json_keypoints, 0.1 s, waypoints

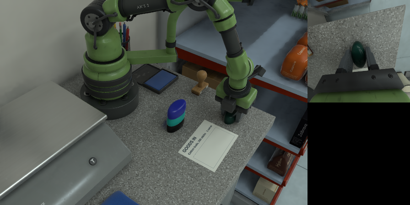R 113 354 20, -15 15 -98, 71 71 0, 35. Camera 675 56 578, -74 9 -66, 11 99 0
{"arm": {"points": [130.9, 336.2, 137.7, 93.8, 334.4, 20.3, 132.7, 373.1, 20.3]}}

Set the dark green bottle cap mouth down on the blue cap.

{"arm": {"points": [128.7, 327.1, 168.0, 96.1, 327.4, 50.3, 128.2, 360.1, 50.4]}}
